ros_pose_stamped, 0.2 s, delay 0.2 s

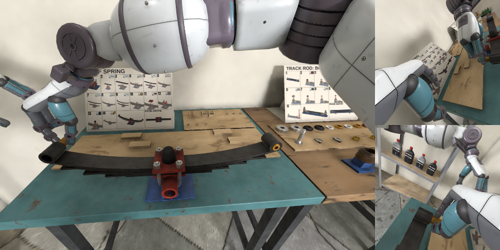R 612 310 155, -6 5 -100, 7 100 5, 5, tips 22 40 154, 24 75 155, 9 56 78. L 712 493 186, 17 -20 -97, -63 73 -26, 57, tips 21 -19 153, 30 -97 155, 6 -96 155. Base. Head -4 31. Camera 271 -6 390, 85 -6 -52, -7 -100 0
right_pose: {position: {x: 0.6121, y: 0.3102, z: 0.1555}, orientation: {x: -0.032, y: -0.999, z: -0.025, w: 0.033}}
right_gripper: {position: 0.0051}
right_thumb: {thumb_x: 0.0216, thumb_y: 0.0399, thumb_z: 0.1537}
right_index: {index_x: 0.0238, index_y: 0.0751, index_z: 0.1547}
right_middle: {middle_x: 0.0089, middle_y: 0.0558, middle_z: 0.0782}
left_pose: {position: {x: 0.7116, y: 0.4932, z: 0.1857}, orientation: {x: -0.345, y: 0.929, z: -0.124, w: 0.046}}
left_gripper: {position: 0.0570}
left_thumb: {thumb_x: 0.0213, thumb_y: -0.0190, thumb_z: 0.1529}
left_index: {index_x: 0.0299, index_y: -0.0967, index_z: 0.1548}
left_middle: {middle_x: 0.0058, middle_y: -0.0961, middle_z: 0.1547}
base: {forward: 0.0000, left: 0.0000, turn_left: 0.000}
head: {pan: -0.070, tilt: 0.542}

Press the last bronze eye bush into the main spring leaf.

right_pose: {position: {x: 0.6063, y: 0.3094, z: 0.1555}, orientation: {x: -0.032, y: -0.999, z: -0.026, w: 0.033}}
right_gripper: {position: 0.0000}
right_thumb: {thumb_x: 0.0236, thumb_y: 0.0529, thumb_z: 0.1504}
right_index: {index_x: 0.0257, index_y: 0.0633, index_z: 0.1510}
right_middle: {middle_x: 0.0089, middle_y: 0.0558, middle_z: 0.0781}
left_pose: {position: {x: 0.7114, y: 0.4934, z: 0.1852}, orientation: {x: -0.345, y: 0.929, z: -0.124, w: 0.046}}
left_gripper: {position: 0.0567}
left_thumb: {thumb_x: 0.0213, thumb_y: -0.0193, thumb_z: 0.1528}
left_index: {index_x: 0.0298, index_y: -0.0966, index_z: 0.1548}
left_middle: {middle_x: 0.0058, middle_y: -0.0960, middle_z: 0.1547}
base: {forward: 0.0000, left: 0.0001, turn_left: 0.000}
